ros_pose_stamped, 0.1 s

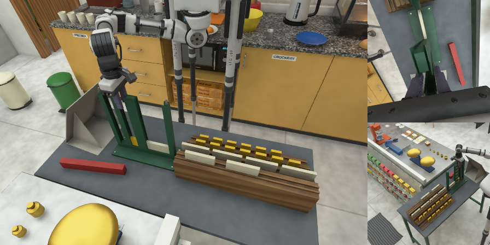R 708 -142 282, 0 0 -100, 100 0 0, 26. Base. Camera 1222 302 803, -65 -27 -71, -32 95 -6
pose: {position: {x: 0.7084, y: -0.1415, z: 0.2824}, orientation: {x: 0.707, y: 0.707, z: 0.000, w: 0.000}}
gripper: {position: 0.0258}
base: {forward: 0.0000, left: 0.0000, turn_left: 0.000}

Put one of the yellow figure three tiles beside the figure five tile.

pose: {position: {x: 0.7094, y: -0.1416, z: 0.3055}, orientation: {x: 0.707, y: 0.708, z: 0.001, w: 0.000}}
